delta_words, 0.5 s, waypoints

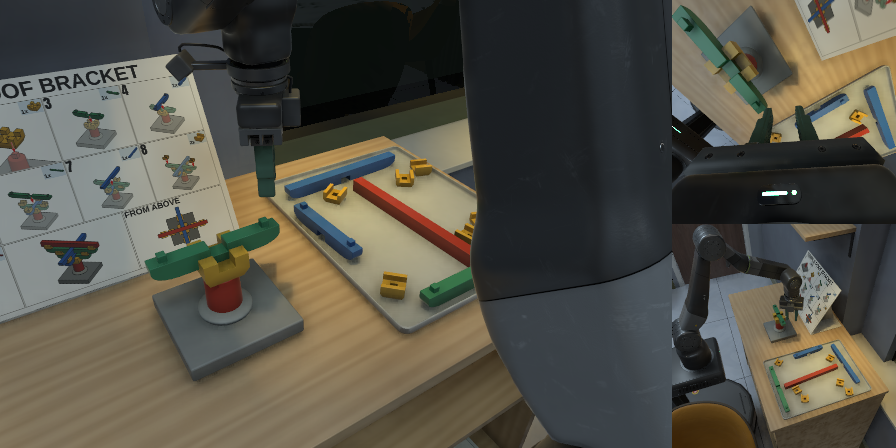R -83 318 554, 0 100 0, -8 0 100, 32. Base. Camera 488, 1 57 82, 100 -2 0

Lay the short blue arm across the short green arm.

R right 35 down 33 away 68 cw 35 B500500500
